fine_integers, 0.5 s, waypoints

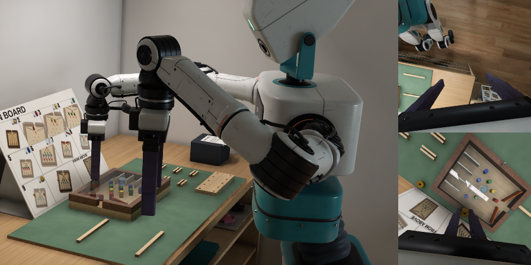R 573 -320 74, 1 0 -100, -15 99 0, 24. L 359 361 289, 0 0 -100, 0 100 0, 128. Base. Camera 280 1494 733, 0 -96 -27, -100 -2 7
57297,-31973,7405,-2404,31267,-26,2439,35903,36122,28874,26,-31415,11,12800,0,0,0

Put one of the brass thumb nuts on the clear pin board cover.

57280,-31908,6886,3900,31179,61,0,35891,36121,28880,25,-31418,9,12800,-25,1,2
